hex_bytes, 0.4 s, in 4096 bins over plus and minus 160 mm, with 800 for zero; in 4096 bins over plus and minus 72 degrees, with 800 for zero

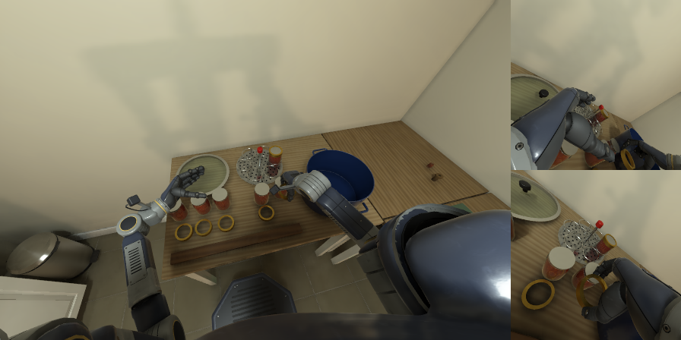R 130 605 362, 1 100 0, -15 0 99, 63, tips 16 9 125, 24 86 125, 6 87 125, -10 43 56, -22 42 51. L -193 507 340, 96 7 26, 26 0 -96, 96, tips 15 12 123, 21 -106 124, 4 -106 125, -12 -107 122, -28 -104 102. Base. Camera 743, 0 79 61, 100 0 0

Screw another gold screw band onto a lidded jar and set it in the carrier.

7F28B07B48087FE36E7F6800800800800800800800800800800800800800800800800800800800800800000800800800800800800800800800800800800800800800800800800
